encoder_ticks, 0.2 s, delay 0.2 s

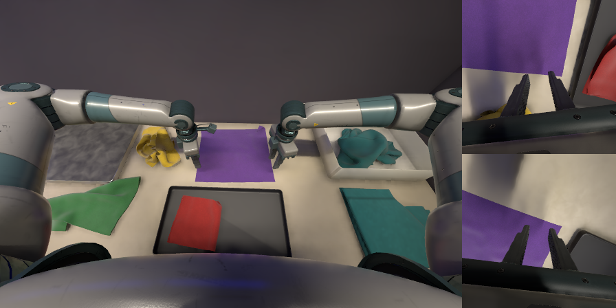R joints 82 39 -104 119 -105 77 -24, 504 -169 78, 1 0 -100, -96 -26 -1, 39. L joints 81 38 -102 119 74 -78 9, 498 158 77, 1 0 -100, -96 -26 -1, 38. Torso joints 763. Base. Camera 128 2 676, 56 2 -83, 3 -100 0
2985,2497,868,3396,851,2918,1780,39,2970,2484,884,3403,2892,1161,2145,38,763,0,0,2048

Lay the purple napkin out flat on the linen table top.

2931,2515,861,3464,770,2923,1991,39,2940,2485,846,3475,2818,1168,2082,38,763,0,0,2048
